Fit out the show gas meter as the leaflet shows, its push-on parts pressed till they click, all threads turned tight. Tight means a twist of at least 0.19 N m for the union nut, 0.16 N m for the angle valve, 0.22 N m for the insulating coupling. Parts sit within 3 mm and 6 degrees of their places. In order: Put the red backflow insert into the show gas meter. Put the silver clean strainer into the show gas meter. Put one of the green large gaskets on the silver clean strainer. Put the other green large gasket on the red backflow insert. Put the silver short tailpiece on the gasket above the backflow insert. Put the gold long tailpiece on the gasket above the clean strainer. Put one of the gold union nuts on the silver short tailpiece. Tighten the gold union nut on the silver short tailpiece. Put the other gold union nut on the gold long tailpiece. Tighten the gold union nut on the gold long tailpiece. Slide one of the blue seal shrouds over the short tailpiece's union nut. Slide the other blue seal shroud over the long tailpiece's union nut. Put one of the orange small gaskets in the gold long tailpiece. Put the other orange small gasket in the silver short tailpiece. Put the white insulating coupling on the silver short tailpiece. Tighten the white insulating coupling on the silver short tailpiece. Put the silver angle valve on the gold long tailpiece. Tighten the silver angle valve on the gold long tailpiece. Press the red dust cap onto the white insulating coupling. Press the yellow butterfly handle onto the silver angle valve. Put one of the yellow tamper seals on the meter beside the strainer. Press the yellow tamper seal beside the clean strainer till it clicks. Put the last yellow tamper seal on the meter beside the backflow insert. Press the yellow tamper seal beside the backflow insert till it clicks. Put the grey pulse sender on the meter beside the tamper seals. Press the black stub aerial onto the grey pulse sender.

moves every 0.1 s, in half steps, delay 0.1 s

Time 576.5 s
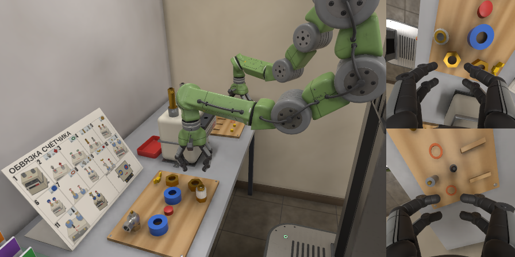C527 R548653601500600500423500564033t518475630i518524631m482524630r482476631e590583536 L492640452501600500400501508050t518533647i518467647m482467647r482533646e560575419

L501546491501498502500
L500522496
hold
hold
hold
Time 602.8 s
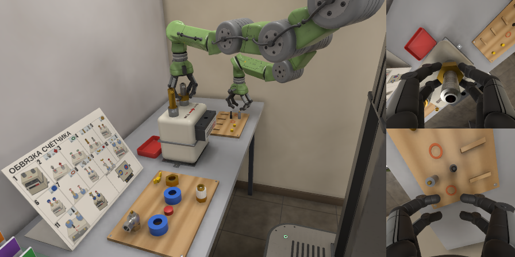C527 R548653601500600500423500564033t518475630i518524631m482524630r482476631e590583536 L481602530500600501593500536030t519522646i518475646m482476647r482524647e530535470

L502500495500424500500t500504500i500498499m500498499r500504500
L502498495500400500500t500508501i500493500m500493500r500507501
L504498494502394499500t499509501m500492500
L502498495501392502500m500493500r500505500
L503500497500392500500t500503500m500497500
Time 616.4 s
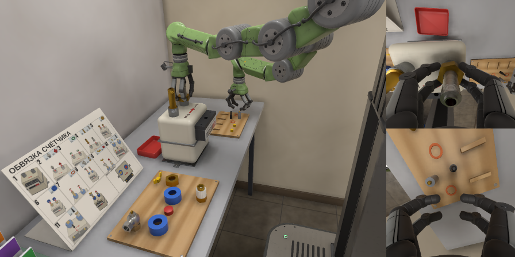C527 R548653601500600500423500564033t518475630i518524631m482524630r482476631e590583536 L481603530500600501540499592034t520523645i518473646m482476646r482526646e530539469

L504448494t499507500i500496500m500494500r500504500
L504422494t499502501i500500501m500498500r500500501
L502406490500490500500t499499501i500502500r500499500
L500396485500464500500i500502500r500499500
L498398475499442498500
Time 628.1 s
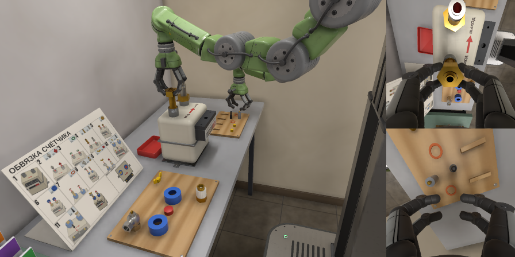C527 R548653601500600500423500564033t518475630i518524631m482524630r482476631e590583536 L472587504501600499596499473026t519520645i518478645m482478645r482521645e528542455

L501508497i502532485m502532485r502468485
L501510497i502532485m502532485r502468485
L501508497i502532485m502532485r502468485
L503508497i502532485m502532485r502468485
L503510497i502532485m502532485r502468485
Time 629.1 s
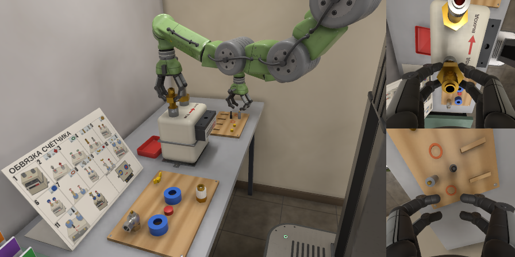C527 R548653601500600500423500564033t518475630i518524631m482524630r482476631e590583536 L472593504501600499596499473026t519520645i518478645m482478645r482521645e528546454

L503510497i502532485m502532485r502468485
L503508497i502532485m502532485r502468485
L503508497i502532485m502532485r502468485
L501508497i502532485m502532485r502468485
L501508497i502532485m502532485r502468485
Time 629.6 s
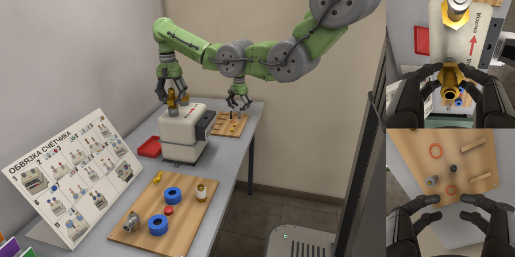C527 R548653601500600500423500564033t518475630i518524631m482524630r482476631e590583536 L472596504501600499596499473026t519520645i518478645m482478645r482521645e528547454

L501508497i502532485m502532485r502468485
L503508497i502532485m502532485r502468485
L503508497i502532485m502532485r502468485
L503510497i502532485m502532485r502468485
L501510497i502532485m502532485r502468485
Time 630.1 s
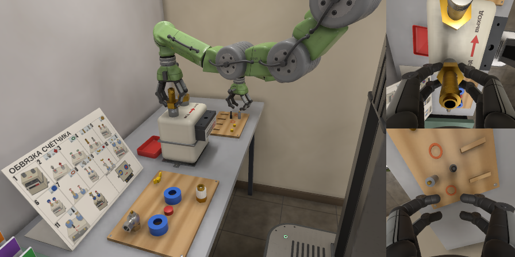C527 R548653601500600500423500564033t518475630i518524631m482524630r482476631e590583536 L472599504501600499596499473026t519520645i518478645m482478645r482521645e529549454

L501508497i502532485m503532485r503468485
Li503532485m503532485r503468485
L503500497i503532485m503532485r503468485
Li503532485m503532485r503468485
Li503532485m503532485r503468485
L503500497500508500500i503532485m503532485r503468485
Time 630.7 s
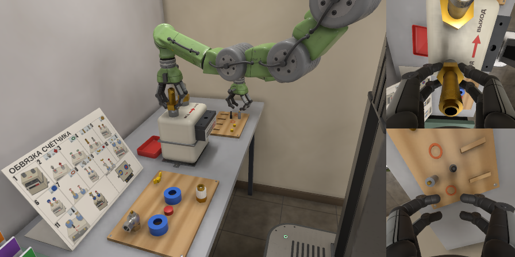C527 R548653601500600500423500564033t518475630i518524631m482524630r482476631e590583536 L472601504501600499596499473026t519520645i518478645m482478645r482521645e529550454

L503500497500544500500i503532485m503532485r503468485
L502500495500584500500i503532485m503532485r503468485
L502500495499604498500i503532485m503532485r503468485
Re495498504 L502500495500606500500i503532485m503532485r503468485e500478500
L504500494500606500500i503532485m503532485r503468485
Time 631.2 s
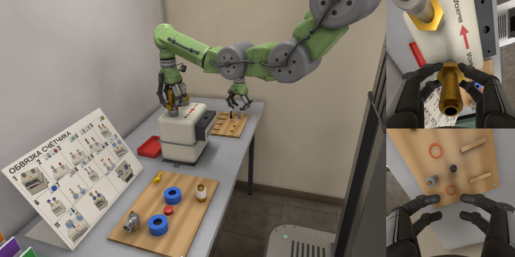C527 R548653601500600500423500564033t518475630i518524631m482524630r482476631e590583536 L472601504500600499569499428026t519520645i518478645m482478645r482521645e529548454

L504498494500606500500i503532485m503532485r503468485
L502500495500606500500i503532484m503532485r503468485
L502500495500606500500i503532484m503532485r503468485
L502498495498606501500t499479491i503532485m503532485r503468485
L502498495498606501500i503532485m503532485r503468485
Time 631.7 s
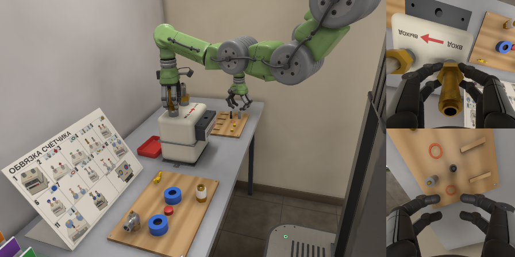C527 R548653601500600500423500564033t518475630i518524631m482524630r482476631e590583536 L472601504499600500477500403026t519520645i518478645m482478645r482521645e530544453

L502498495500606500500i503532485m503532485r503468485
L502498495500606500500i503532485m503532485r503468485
L502498495500606500500i503532485m503532485r503468485
L500498496500606500500i503532485m503532485r503468485e496496502
L500498496501606502500i503532485m503532485r503468485
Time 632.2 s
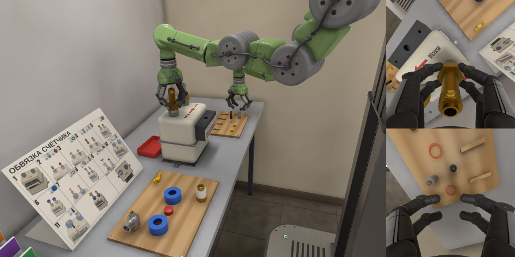C527 R548653601500600500423500564033t518475630i518524631m482524630r482476631e590583536 L471601504499600500406499467026t519520645i518478645m482478645r482521645e530541452

Re497498503 L500498496501608502500i503532485m503532485r503468485e498506501
L500498496500606500500i503532485m503532485r503468485
L500498496500606500500i503532485m503532485r503468485e494500502
L500498496501606502500i503532485m503532485r503468485
Re497498503 L501498497501606502500i503532485m503532485r503468485e496498502
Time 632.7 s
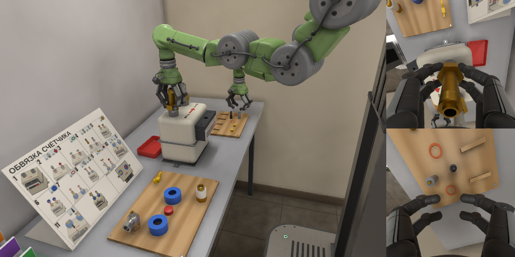C527 R548653601500600500423500564033t518475630i518524631m482524630r482476631e590584536 L471601504500600501421499561026t519520645i518478645m482478645r482521645e530541452

L501498497500606500500i503532485m503532485r503468485e495498504
L501498497500606500500i503532485m503532485r503468485
Re497498503 L501498497500608500500i503532485m503532485r503468485e494502502
L501498497502608499500i503532485m503532485r503468485
Re497496503 L503498497502606499500i503532485m503532485r503468485e496502502
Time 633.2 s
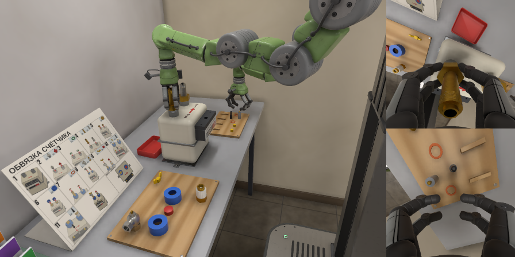C527 R548653601500600500423500564033t518475630i518524631m482524630r482476631e590584536 L471601505501600500509500600026t519520645i518478645m482478645r482521645e529541453

L503498497501598502500t499484494i502525490m502525490r502475490
L502498495500566500500t500494498i501509497m501509497r501491497
L502498495500530500500t500501500i500499500m500499500r500501500
Lt500501500
Re497496503 L502498495500494500500t500501500i500498500m500498500r500501500e498512501
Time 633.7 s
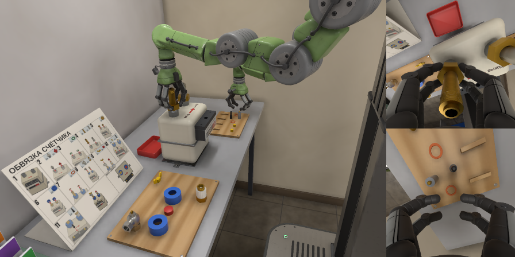C527 R548653601500600500423500564033t518475630i518524631m482524630r482476631e590583536 L471601504501600500571499570028t519522646i518477646m482477645r482523646e529540453

Re497494503 L502500495502456499500t500502500i500498500m500498500r500501500e496522502
L502500495500416500500t500505500i500495500m500494500r500505500
L503498497500396500500t499508500i500492500m500493500r500509500
L501498497500392500500t499508500i500493501m500494501r500507501
L501498497500392500500t499506500
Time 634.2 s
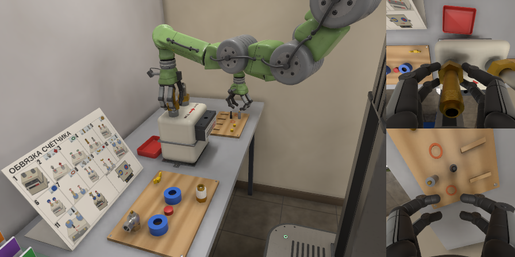C527 R548653601500600500423500564033t518475630i518524631m482524630r482476631e590583536 L472601504501600501527499596042t519529646i518472646m482471646r482528646e529545453

L501498497500392500500t500501501
L503498497500394500500t500499500
L503498497500394500500
L503500497500394500500
L501498497500394500500
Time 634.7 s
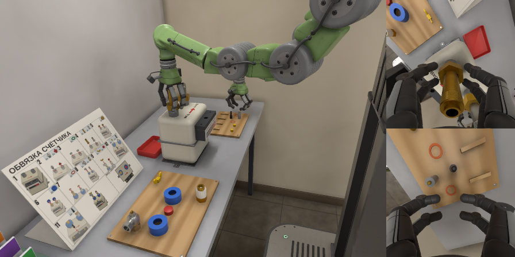C527 R548653601500600500423500564033t518475630i518524631m482524630r482476631e590583536 L472601504500600501433499574049t518533646i518468647m482468647r482532647e529549453

L502498499500394500500
L501498497500392500500
L501498497500392500500
L501498497500394500500
L501498497500394500500
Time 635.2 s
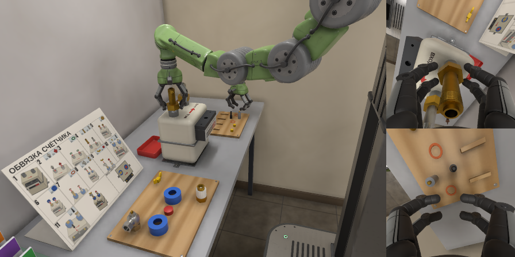C527 R548653601500600500423500564033t518475630i518524631m482524630r482476631e590583536 L471601504499600500402499483049t518533646i518468647m482468647r482532647e529553453

L501498497500394500500
L503498497500394500500
L503498497500394500500
L501500497500392500500
L501498497500392500500
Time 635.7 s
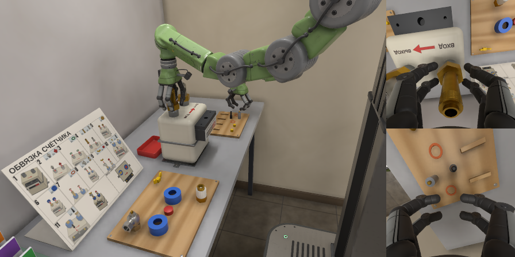C527 R548653601500600500423500564033t518475630i518524631m482524630r482476631e590583536 L472601504499600499462499408049t518533646i518468647m482468647r482532647e529555454

L501496497500394500500
L502498495500394500500
L500498496500394500500
L501500497500392500500t500498501i500503500m500503500r500497500
L501498497501392502500t500492501i500508500m500508500r500491500
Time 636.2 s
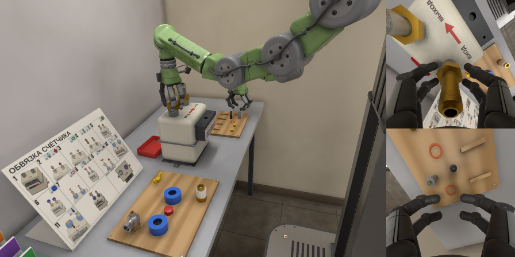C527 R548653601500600500423500564033t518475630i518524631m482524630r482476631e590583536 L471601504501600498557498418049t518533646i518468647m482468647r482532647e528556455

L503498497501400502500t500488500i500512500m500512500r500487500
L503496497500438500500t500494500i500505500m500505500r500495500
L503498497500478500500t500492498i500511497m500511497r500489497
Lt500485494i500523491m500522491r500477491
Lt500476489i500534484m500534484r500466483
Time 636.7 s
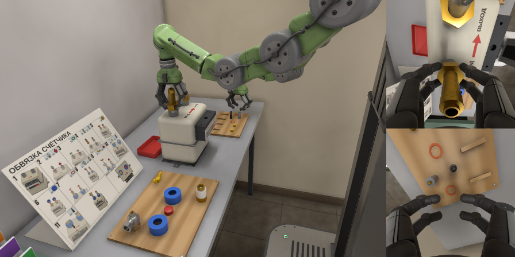C527 R548653601500600500423500564033t518475630i518524631m482524630r482476631e590583536 L471601504501600499596499473032t518524647i518476647m482476647r482523647e527557455

Lt500477490i500534484m500534484r500466484
Lr500467484
hold
Lm500532485
L503494497
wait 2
L505494496502544499500
L505494496502590499500
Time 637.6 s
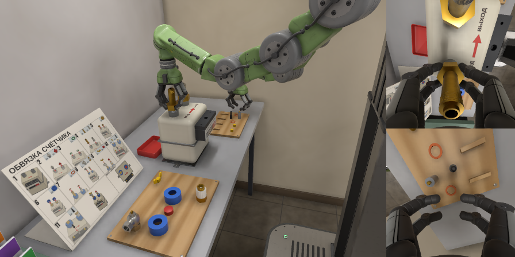C527 R548653601500600500423500564033t518475630i518524631m482524630r482476631e590583536 L472602504501600499596499473028t518521646i518478646m482479646r482521646e527557455

L505494496500606500500
L505494496500608500500
L505494496500608500500
L505494496500608500500
L504494494500606500500
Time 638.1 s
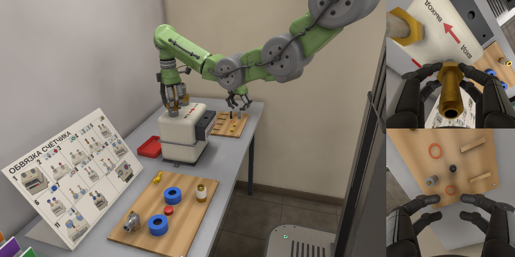C527 R548653601500600500423500564033t518475630i518524631m482524630r482476631e591583536 L471602504500600499537499407027t518521646i518477646m482478646r482521646e528557454

L504494494500608500500
L504494494500608500500
L504494494500608500500
Re499498503 L504494494500608500500e499480498
L504494494500608500500
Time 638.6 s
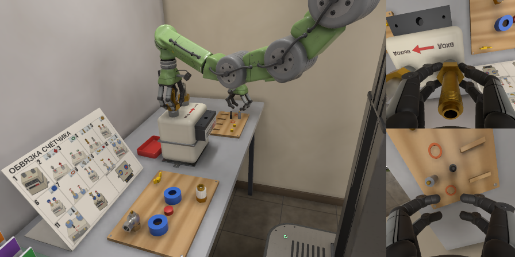C527 R548653601500600500423500564033t518475630i518524631m482524630r482476631e591583536 L471602504499600500442499419027t518521646i518478646m482479646r482521646e529555454

L503494492500608500500
L503494492500608500500
L503494492500608500500
L503494492500606500500
L503494492500606500500
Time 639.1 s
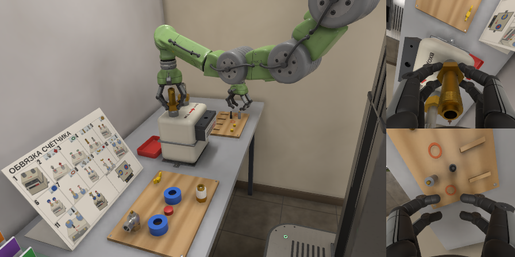C527 R548653601500600500423500564033t518475630i518524631m482524630r482476631e591583536 L471602504499600501400499506027t518521646i518478646m482479646r482521646e530552453

L501494493501608502500
L501494493501608502500
L501494493500608500500
L501494493500606500500
L502494495501606502500
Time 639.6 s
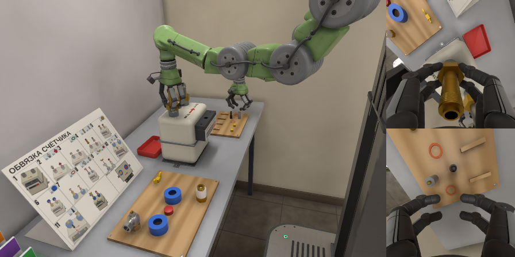C527 R548653601500600500423500564033t518475630i518524631m482524630r482476631e591583536 L472602504500600501451499587027t519522646i518478646m482479646r482521646e530548452

L500494496501608502500
L500494496500608500500
L500494496500608500500
L502494495501600502500t500483493i501526489m501525489r501474489
L502494495501566502500t500494498i500509497m500509497r500491497
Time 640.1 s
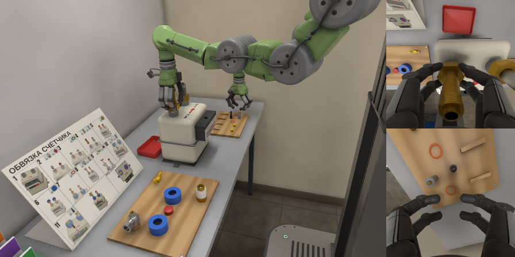C527 R548653601500600500423500564033t518475630i518524631m482524630r482476631e590583536 L472602504501600500547499589027t519521646i518478646m482479646r482521646e529543453

L502494495500530500500t500501500i500499500m500499500r500501500
L502494495500510500500t500501500i500499500r500501500
L502494495500496500500t500501500i500499500m500498500r500501500
L502496495500456500500t500501500i500498500m500498500r500501500
L503498497500414500500t499505500i500495500m500494500r500506500
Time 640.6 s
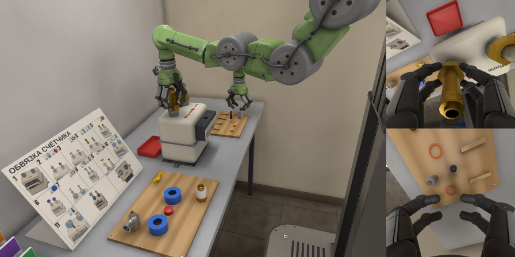C527 R548653601500600500423500564033t518475630i518524631m482524630r482476631e590583536 L472602504501600500570499571033t519525646i518476646m482477646r482524646e529542453

L501500497500396500500t499508500i500492500m500492500r500509500
L501498497500394500500t499508500m500492500r500507500
L500498496500394500500t500506500
L503500497500394500500t500501500m500498500
L503498497500392500500t500498500
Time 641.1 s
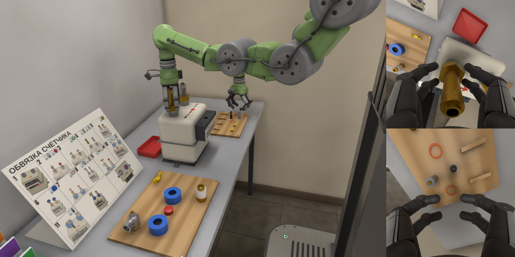C527 R548653601500600500423500564033t518475630i518524631m482524630r482476631e590583536 L472601504501600501487499599050t518534646i518468646m482468646r482532647e529547452

L504498498500392500500
L501498497500394500500
L501498497500394500500
L501498497500394500500
L501498497500394500500
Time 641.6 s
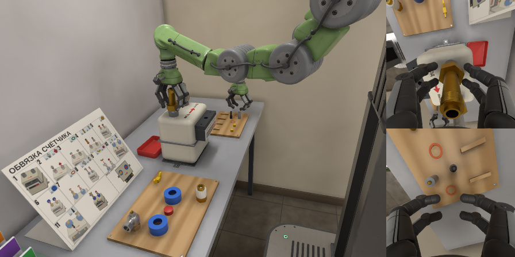C527 R548653601500600500423500564033t518475630i518524631m482524630r482476631e590583536 L472601504500600501409499542049t518533646i518467646m482467646r482532647e529551453

L501498497500394500500
L503498497500392500500
L503498497500392500500
L501498497500394500500
L501498497500394500500
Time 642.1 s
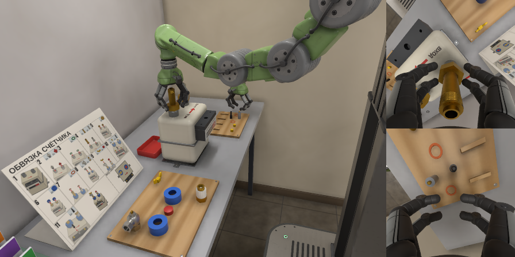C527 R548653601500600500423500564033t518475630i518524631m482524630r482476631e590583536 L472601504499600500416499446049t518533646i518467646m482467646r482532647e529554453

L501500497500394500500
L501498497500392500500
L503498497500392500500
L501498497500394500500
L502500495500394500500
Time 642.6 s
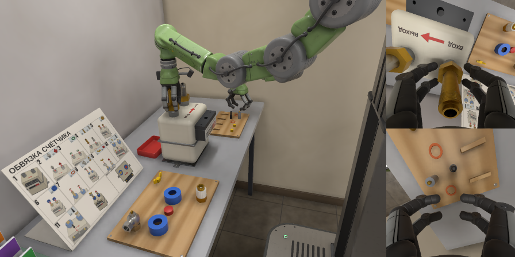C527 R548653601500600500423500564033t518475630i518524631m482524630r482476631e590583536 L472601504499600499501499400049t518533646i518467646m482467646r482532647e528556454

L500498496500392500500
L503498497502392499500t500497500i500502500m500502500r500497500
L501496497501394502500t500492500i500508500m500507500r500492500
L501498497500402500500t500488500i500511500m500511500r500488500
L503498497500438500500t500489500i500511500m500511500r500489500
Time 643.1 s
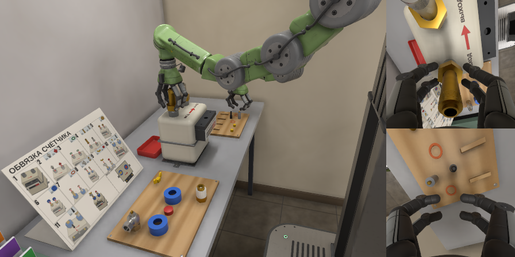C527 R548653601500600500423500564033t518475630i518524631m482524630r482476631e590583536 L472601504501600499585499448044t518530647i518469646m482469646r482530647e528557455

Lt500497499i500504499m500504500r500495499
Lt500491496i500515495m500513496r500486495
Lt500484493i500525490m500522491r500477490
Lm500522491r500478491
hold
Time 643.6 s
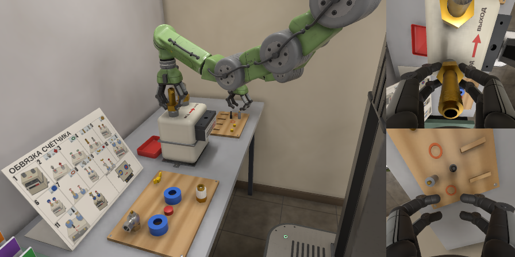C527 R548653601500600500423500564033t518475630i518524631m482524630r482476631e590583536 L472602504501600499596499473030t518522646i518476646m482478646r482521646e527557455

L503496497500506500500t500486495
L503496497500544500500t500485494i500525490m500522491r500478490
L503496497500584500500t500483493i500528488m500525489r500474488
L503496497502602499500t500485494i500525490m500522491r500478490
L503496497502606499500t500483493i500528488m500525490r500475489
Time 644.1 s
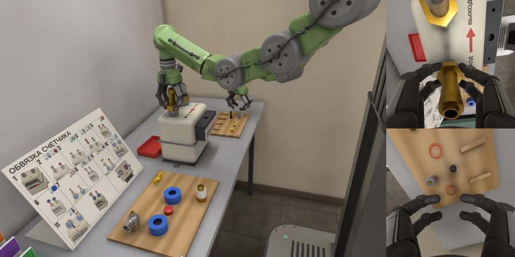C527 R548653601500600500423500564033t518475630i518524631m482524630r482476631e590583536 L472602504501600499583499444029t519521645i518476646m482478645r482521645e528557455

L503496497500608500500t500481492i500531486m500528488r500471487
L503496497500606500500t500480492i500533485m500530487r500470486
L505496496500606500500
L505496496500608500500
L505496496500606500500m500530486
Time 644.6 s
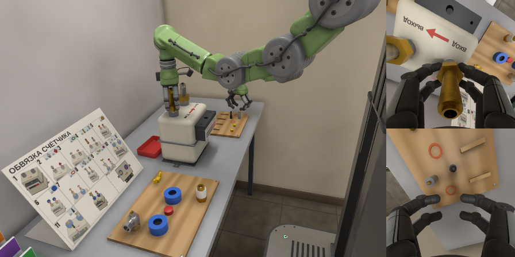C527 R548653601500600500423500564033t518475630i518524631m482524630r482476631e590583536 L471602504500600499497499400028t519520645i518476646m482478645r482520645e528556454

L505496496500606500500
L505496496500606500500
Re499498503 L507496495500606500500e501484497
L506496493500606500500
L506496493500606500500
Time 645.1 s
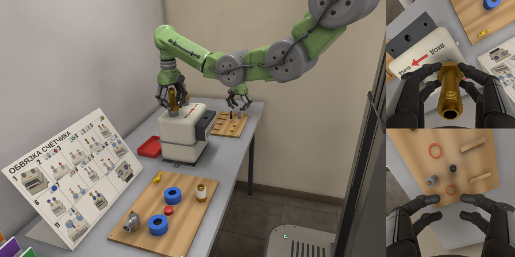C527 R548653601500600500423500564033t518475630i518524631m482524630r482476631e591583536 L471602504499600500414499448028t519520645i518477646m482479645r482521645e529554454

L506496493500606500500
L503496492500606500500
L503496492500606500500
L503496492500608500500
L503496492500606500500
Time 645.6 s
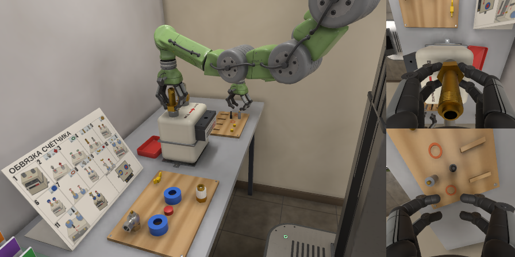C527 R548653601500600500423500564033t518475630i518524631m482524630r482476631e591583536 L472602505499600501410499544027t519521645i518477646m482479645r482521646e530551453

L501496493500606500500t499480491i501532485m501528487r501469485
L501496493500606500500
L501496493500606500500
L501496493500606500500
L501496493500606500500
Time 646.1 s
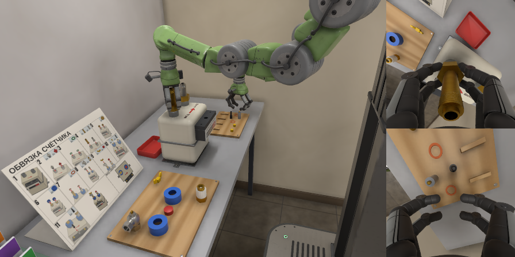C527 R548653601500600500423500564033t518475630i518524631m482524630r482476631e590583536 L472602504500600501489499599028t519521645i518477646m482479645r482521646e530547452

L501496493500606500500
L501496493500600500500t499484494i501525490m501522491r501476490
L502496495500566500500t500495499i500509498m500508498r500491498
L502498495500528500500t500501500i500499500m500499500r500501500
L502498495500508500500t500501500i500499500m500499500r500501500
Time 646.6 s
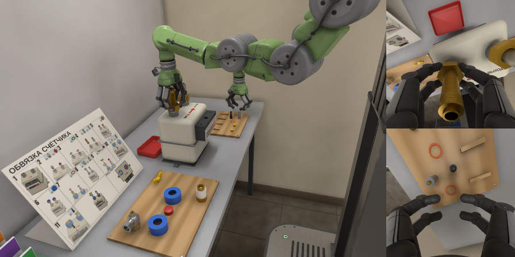C527 R548653601500600500423500564033t518475630i518524631m482524630r482476631e590583536 L472602504501600500569499572029t519522646i518477646m482479645r482522646e529543453

L500500496500494500500t500501500i500499500m500498500r500501500
L500500496500454500500t500502500i500498500m500498500r500501500
L502498495500414500500t500505500i500494500m500494500r500506500
L503500497500396500500t499508500i500493500m500492500r500509500
L501500497500394500500t499508500m500493501
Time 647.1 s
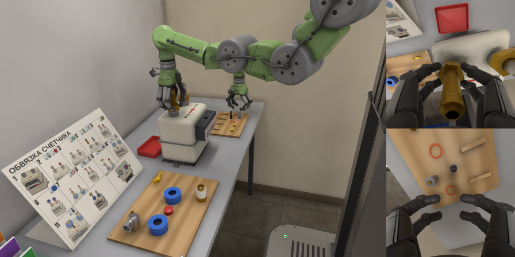C527 R548653601500600500423500564033t518475630i518524631m482524630r482476631e590583536 L472602504501600501545499589038t519527646i518473646m482475646r482525646e529544452

L501498497500392500500t499506500r500504500
L501498497500392500500t500501500
L501498497500394500500m500499500
L503498497500394500500t500498500
L503498497500392500500
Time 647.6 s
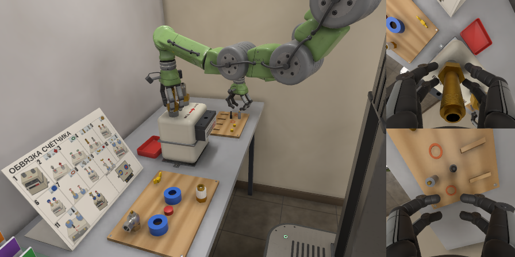C527 R548653601500600500423500564033t518475630i518524631m482524630r482476631e590583536 L471602504500600501449499586050t519534646i518468646m482468647r482532646e529549452

L503500497500392500500
L501498497500394500500
L501498497500394500500
L502498499500394500500
L504498498500392500500
